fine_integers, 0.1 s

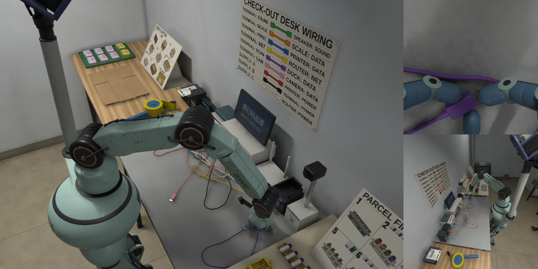R 488 -326 5, 17 23 -96, 98 -14 14, 23, tips 0 -20 132, 16 10 132, -17 10 132. Base. Camera -78 -919 1112, 36 68 -63, 88 -47 0
48826,-32551,497,-22839,-20224,-4395,2349,0,-1990,13215,1645,978,13183,-1731,1042,13242,0,0,0

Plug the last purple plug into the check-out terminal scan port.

48796,-32617,551,-22869,-20078,-4728,2413,0,-1969,13215,1726,1013,13258,-1736,1033,13245,5,2,1
